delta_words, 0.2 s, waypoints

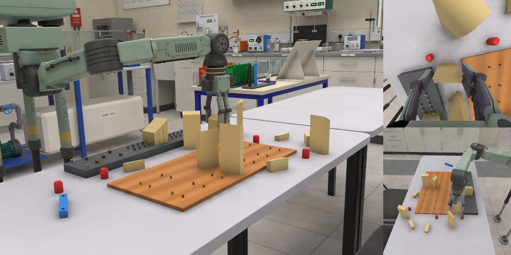R 71 260 1271, -1 100 0, 60 0 -80, 65. Base. Camera 1081, -1 22 98, 100 4 0

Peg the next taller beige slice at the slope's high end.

R down 2 tipaway 0 close 25
